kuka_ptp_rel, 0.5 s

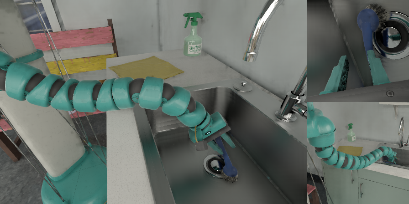R joints -13 20 -7 10 -8 -19 83, 854 134 77, 61 26 -75, -63 -42 -65, 33. Torso joints 641. Camera 856 -271 510, -45 68 -57, 85 52 -5

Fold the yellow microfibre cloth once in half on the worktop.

PTP_REL {A1 -0.04, A2 -0.30, A3 -0.22, A4 1.45, A5 -0.22, A6 -1.64, A7 -0.53}
